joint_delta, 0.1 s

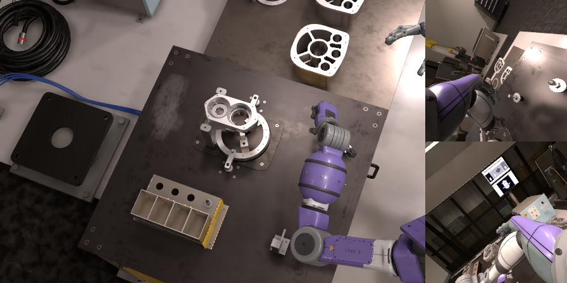R joints 94 32 -28 102 -92 55 -124, 597 -3 398, -20 94 -27, 97 23 7, 96, tips 15 -12 123, 21 106 124, 4 106 125, -13 107 122. L joints 81 48 -43 106 39 -64 -9, 633 220 109, 32 33 -89, -72 70 0, 35, tips 15 -22 124, 23 -72 125, 6 -72 125, -10 -40 66. Torso joints 181. Camera 27 602 1774, 38 -4 -92, -39 -91 -12

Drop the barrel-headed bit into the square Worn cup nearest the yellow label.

L510447479468465500499501t500500500m500500500r500500500
